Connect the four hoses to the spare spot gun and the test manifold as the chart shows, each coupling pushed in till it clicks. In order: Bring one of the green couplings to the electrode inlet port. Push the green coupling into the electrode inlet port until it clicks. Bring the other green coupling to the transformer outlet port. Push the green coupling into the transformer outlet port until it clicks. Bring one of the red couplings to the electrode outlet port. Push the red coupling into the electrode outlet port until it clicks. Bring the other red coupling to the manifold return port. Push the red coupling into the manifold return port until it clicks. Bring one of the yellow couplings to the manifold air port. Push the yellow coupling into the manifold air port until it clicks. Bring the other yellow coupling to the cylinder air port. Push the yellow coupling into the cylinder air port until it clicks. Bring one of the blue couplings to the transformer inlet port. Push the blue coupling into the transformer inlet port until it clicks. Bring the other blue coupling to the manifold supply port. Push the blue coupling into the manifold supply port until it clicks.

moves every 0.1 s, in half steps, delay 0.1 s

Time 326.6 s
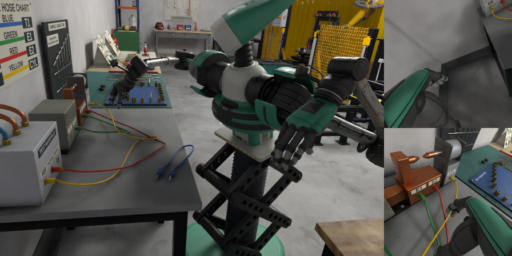C522 R417598557475593474446508584073t515502625i523591626m506590625r490540566l479539559e491555618 L560570393500600500585500552096t515512623i521394624m504394625r487393622l472396602e639578425

R542502418507484496500t500507500i500493500m500495500
R543500419507482496500t500503500i500496500m500495500
R543498419507482496500t500508500i500496500m500495500
R543496419507480496500t500503500i500496500m500495500
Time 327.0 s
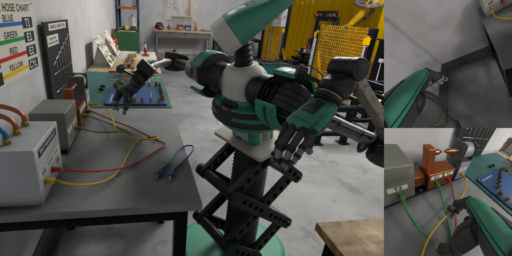C522 R427598537480595477435505576059t515509625i523583626m506583625r490540566l479539559e478556612 L560570393500600500585500552096t515512623i521394624m504394625r487393622l472396602e639578425

R545500418507478496500t500503500i500495500m500495500
R545504418510478496500t500503500i500496500m500495500e431502431
R547508418510478496500t500504500i500495500m500495500
R547508418509478498500t500504500i500495500
